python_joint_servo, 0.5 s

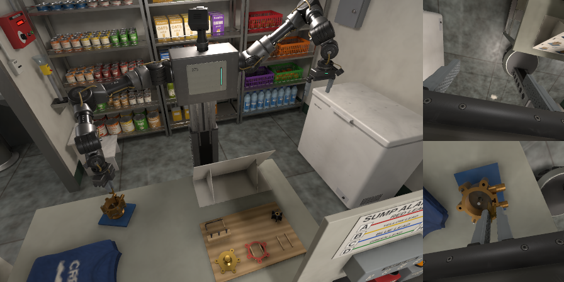R joints 87 69 -109 85 -68 1 36, 448 -576 173, 0 0 -100, -94 35 0, 12. L joints -6 131 3 115 -66 35 126, 370 518 481, 0 0 -100, 0 -100 0, 110. Torso joints 939. Base. Camera 1256 -236 1023, -76 16 -63, 24 97 -4
right.servo_j([1.517, 1.207, -1.903, 1.478, -1.187, 0.015, 0.631])
right.gripper.move(0.012)
left.servo_j([-0.099, 2.294, 0.057, 2.007, -1.158, 0.611, 2.198])
left.gripper.move(0.110)
torso.move(0.939)
base.move(0.000, 0.000, 0.000)

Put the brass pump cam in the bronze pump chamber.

right.servo_j([1.463, 1.183, -1.907, 1.449, -1.132, 0.011, 0.620])
right.gripper.move(0.000)
